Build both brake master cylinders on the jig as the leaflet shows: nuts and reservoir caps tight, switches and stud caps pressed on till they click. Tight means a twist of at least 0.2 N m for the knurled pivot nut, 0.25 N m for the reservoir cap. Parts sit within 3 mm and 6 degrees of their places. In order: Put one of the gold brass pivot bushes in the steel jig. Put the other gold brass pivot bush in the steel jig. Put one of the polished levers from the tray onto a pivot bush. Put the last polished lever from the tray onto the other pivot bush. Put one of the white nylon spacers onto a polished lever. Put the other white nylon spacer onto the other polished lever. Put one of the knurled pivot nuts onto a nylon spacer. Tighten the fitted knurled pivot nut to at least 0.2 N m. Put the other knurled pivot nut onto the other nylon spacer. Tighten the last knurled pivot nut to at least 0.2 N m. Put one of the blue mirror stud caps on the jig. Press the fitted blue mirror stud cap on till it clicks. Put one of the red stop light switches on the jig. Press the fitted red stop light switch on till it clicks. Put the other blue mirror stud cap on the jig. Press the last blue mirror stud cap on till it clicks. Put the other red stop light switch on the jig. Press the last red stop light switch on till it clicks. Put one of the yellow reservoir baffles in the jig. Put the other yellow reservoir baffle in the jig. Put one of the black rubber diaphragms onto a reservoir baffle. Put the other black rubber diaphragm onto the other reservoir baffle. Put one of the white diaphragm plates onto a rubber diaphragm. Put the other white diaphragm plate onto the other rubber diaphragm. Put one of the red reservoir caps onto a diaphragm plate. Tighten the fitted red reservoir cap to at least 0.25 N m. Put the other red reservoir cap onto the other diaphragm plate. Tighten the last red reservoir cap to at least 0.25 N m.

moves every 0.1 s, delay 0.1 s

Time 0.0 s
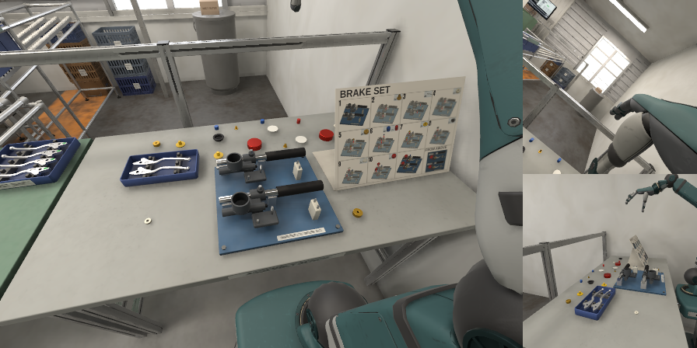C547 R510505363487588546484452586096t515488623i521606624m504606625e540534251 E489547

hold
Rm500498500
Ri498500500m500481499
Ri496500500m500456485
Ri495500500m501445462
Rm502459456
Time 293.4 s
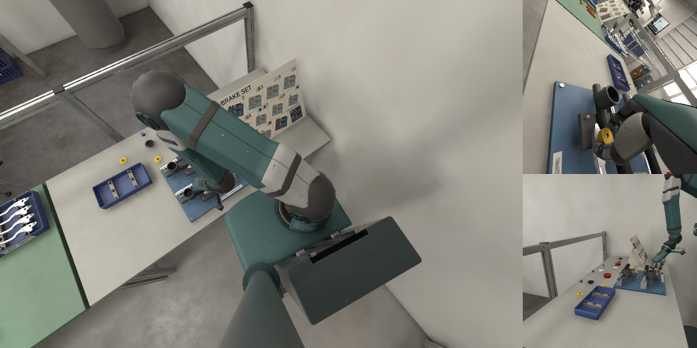C568 R442712318503598517402500520013t515525624i516564626m506543574e457572313 E475568

Rt500504500i500495500
Rt501513497i502487496m500500499
Rt503527491i505473488m500500497
Rt504538483i507463479
Rm500500497
Rt504539482i508463479m500500497
Rm500500497
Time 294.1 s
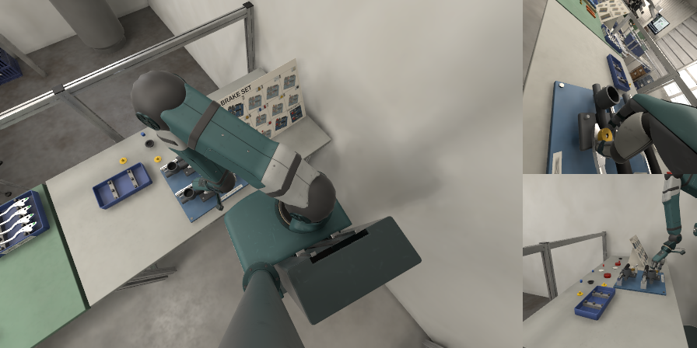C568 R442712319503598517402500520009t516528624i516561625m506544570e457572313 E475568

Rm500500497
hold
Rm500500497
hold
R500500500499501500500m500500497
R501499501495507501500
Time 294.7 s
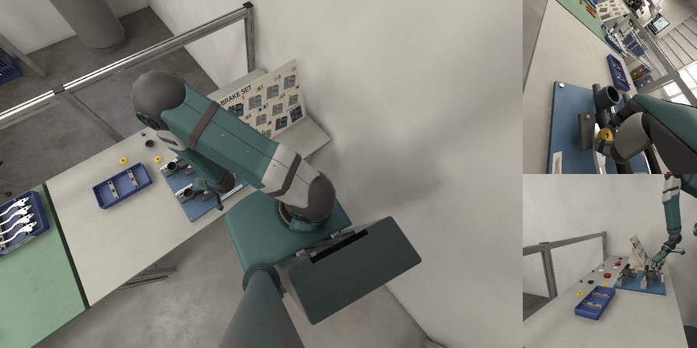C568 R442712319504599516402500522009t516528624i515561625m507544565e457572313 E475568

R501499502492512502500
R501499502491515503500m500501498
R501499502490515504500
R502499502490516504500
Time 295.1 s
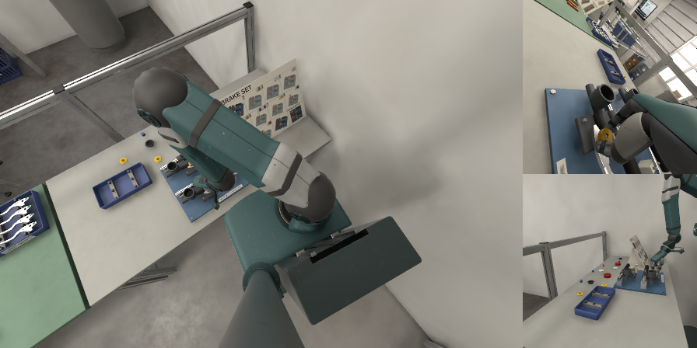C568 R442712319501600501409500542010t511528624i516561625m507545563e458572314 E475568

R502499502492514504500
R502500502496508502500
Rt511538482
R501499501500501500500
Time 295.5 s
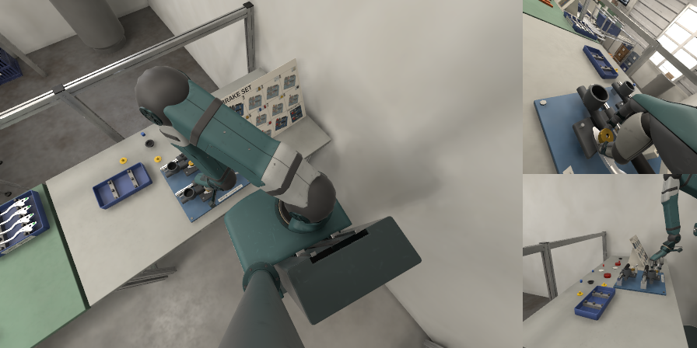C568 R442712319498600496414500551009t510529623i516561625m507545562e459572315 E475568

hold
hold
R502499502497505502500t513538482i507463480
R502499503495510503500
R502499502496508503500
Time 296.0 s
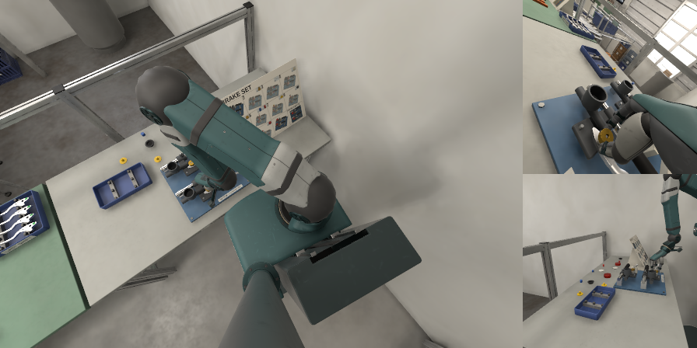C568 R442712319495600492417500556009t510529624i516561625m507545562e459572316 E475568

hold
Rt514539482
R502500502
Rt515539482
hold
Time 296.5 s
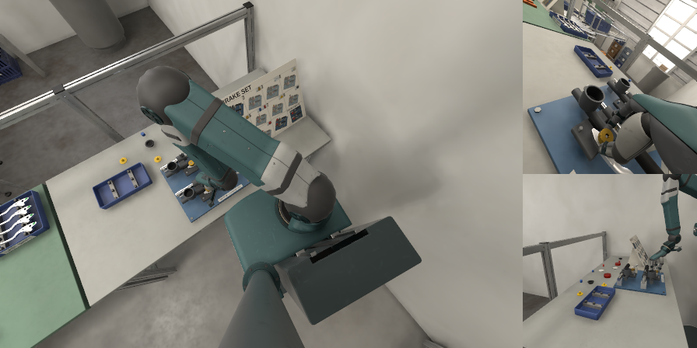C568 R442712319493599491419500558009t510529624i517561625m507545562e459573316 E475568

R502499502499501500500t516539481i507464480
R502499502497505502500
R502500503495509503500
R502500503496507503500
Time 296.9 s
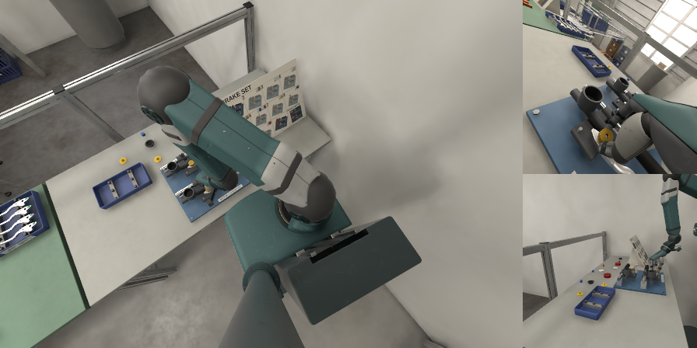C568 R442712319490599488423500563009t511529624i516561625m507545562e459573317 E475568

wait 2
Rt513530489i505472487
Rt505511498i501490497
Rt500499500i500501500
Rt500497500i500503500
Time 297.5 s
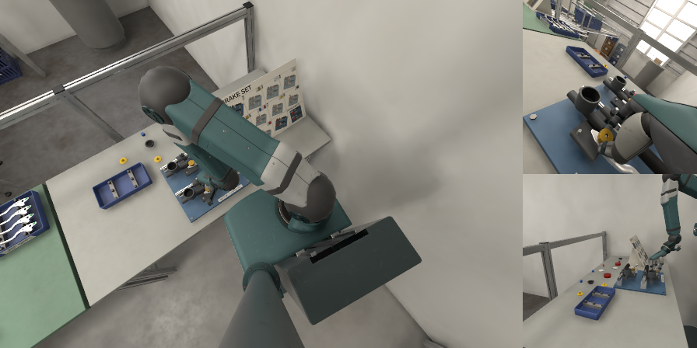C568 R442712319489599487424500565011t511527624i516562625m507545562e459573317 E475568

Rt500496500i500505500
Rt503490500i500512500m500499505
Rt504493500m500499506
Rt503496500i499506500m500501507
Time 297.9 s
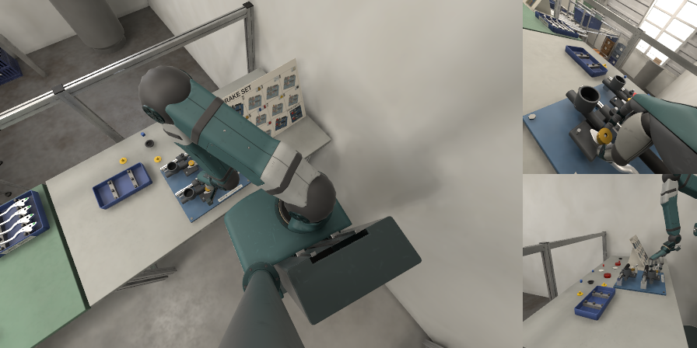C568 R442712319489599487424500565025t513519624i516573626m507544566e459573317 E475568

Rt502500500m500500506
Rt501501500m500500505
R500499500m500499504
R500495499501498499500
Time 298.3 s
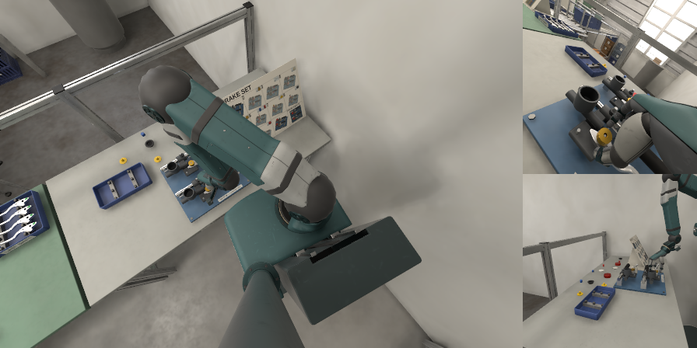C568 R442712319489599487424500565025t514519624i515574626m507544573e459573317 E475568

R500490499503495498500
R499485500504492496500
R498481500505490496500
R499479499506489496500
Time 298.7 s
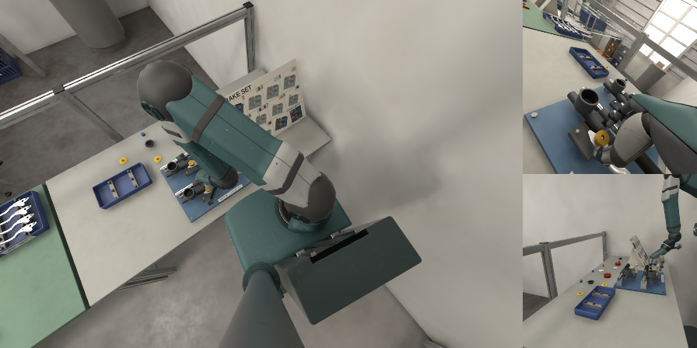C568 R442707319494599491419500559025t514519624i515574626m507543574e462566315 E475568

R500480498506489496500
R500483498505491497500
R500487499504493498500
R499493499
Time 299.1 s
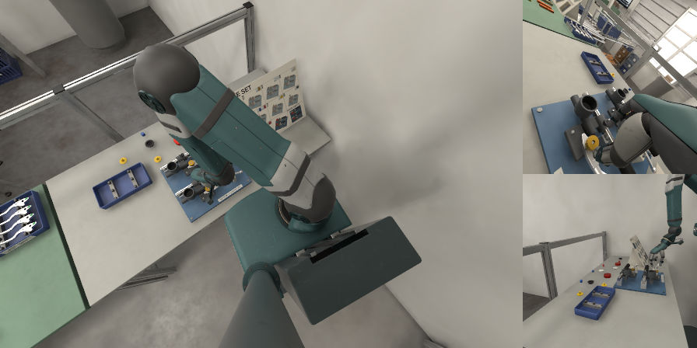C568 R442698319499600500411500546025t514519624i515574626m507543574e467558311 E475568

R499498500
hold
hold
hold
Rt501497501i501505501m499500504
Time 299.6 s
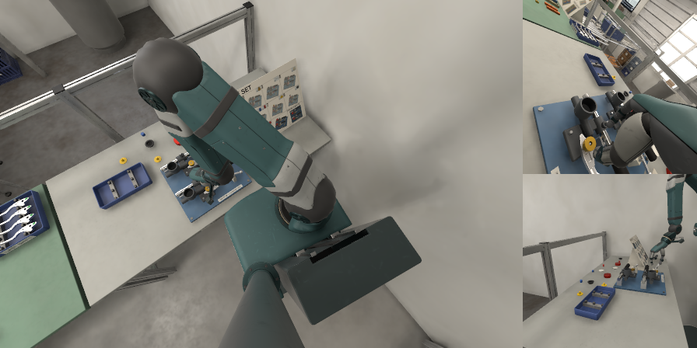C568 R442698319500600500411500545025t514519624i515574626m507543574e467557311 E475568

Rt500487502i501513501m499504521
Rt500477501i503523500m498524542
Rt500474498i506522499m500555544
Rt501481497i506518498m500553528
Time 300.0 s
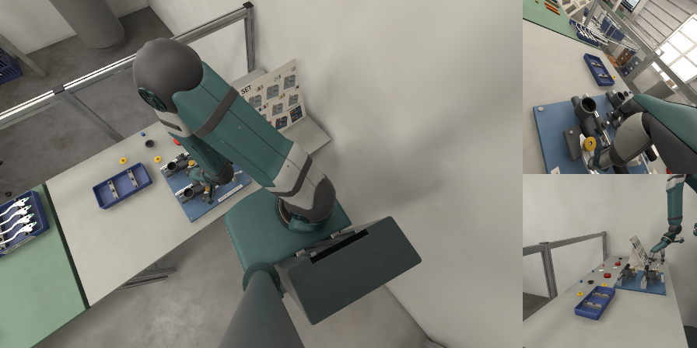C568 R442698319500600500411500545081t515494625i520600626m504580623e467557311 E475568

Ri506509498m502538508
Rm501517500
hold
R501499501
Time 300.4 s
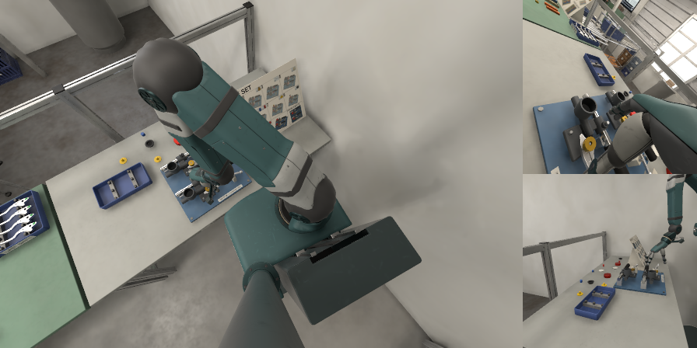C568 R442698319500600500411500545096t516488623i524605624m506605625e467557311 E475568

R501497510500502500500
R502496520500505500500
R503494532500509500500
R505492540500511499500
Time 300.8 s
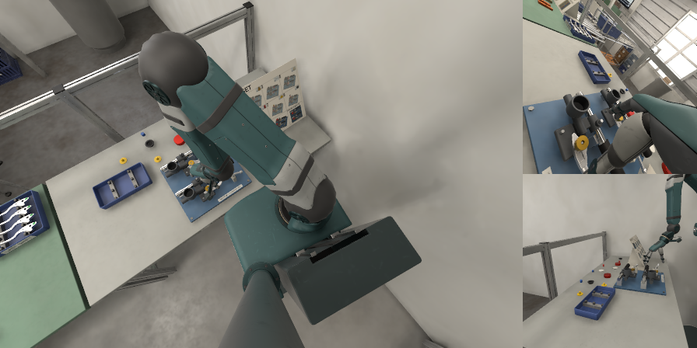C568 R443696329500600500415500553096t516488623i524606624m506606625e471556314 E475568

R505492538500509499500
R505493530500507500500
R504496517501504500500
hold
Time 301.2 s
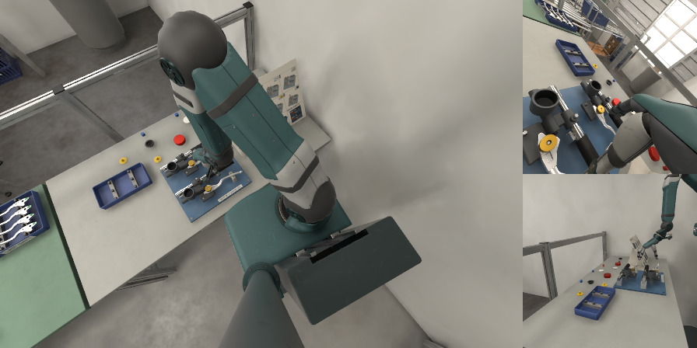C568 R444694339500600500420500560096t516488623i524606624m506606625e476553319 E475568

R501500502
hold
hold
hold
B505500504
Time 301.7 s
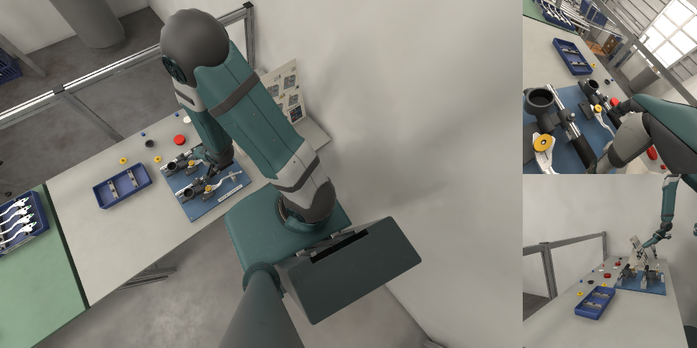C568 R444694339500600500420500560096t516488623i524606624m506606625e476553319 E475568

B517500517
B532501533
R498501502 B543502544
B546502546
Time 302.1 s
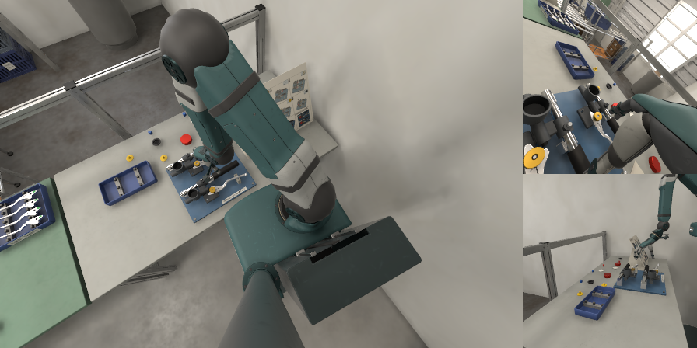C568 R444694339500600500420500560096t516488623i524606624m506606625e476553319 E475568

R499500499 B539501538
B524501524
R502499498
hold
